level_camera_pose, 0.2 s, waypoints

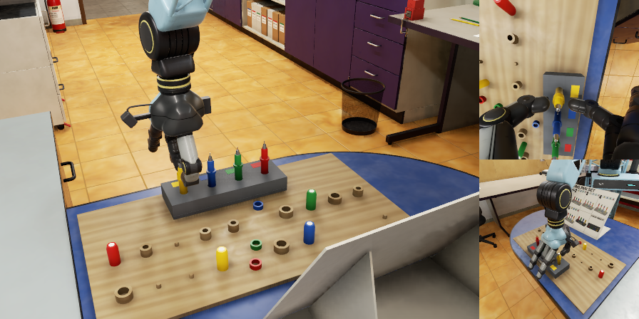R -127 480 799, 0 100 -3, -38 3 92, 30, tips 0 -28 158, 30 125 157, 0 26 160, -30 124 157. Camera 566, -2 49 87, 100 3 0
R468620450500600497462503592030t500500500i500500500m500500500r500500500

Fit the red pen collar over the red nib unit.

R468616450500600497462503592031t500499500r500499501
